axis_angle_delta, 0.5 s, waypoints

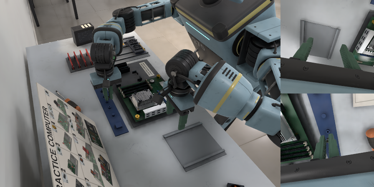R 583 17 78, 0 1 -100, 100 0 0, 8. L 432 292 153, 1 0 -100, 1 -100 0, 67. Base. Camera 739 734 732, -29 -69 -66, -92 40 -2

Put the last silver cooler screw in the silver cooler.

right position: -4.0 3.4 3.5; rotation: -0.78 0.57 0.26 0.6; gripper: 0.6
left position: 0.0 0.0 0.0; rotation: -0.90 0.34 0.28 0.4
base: 0.0 0.0 0.0
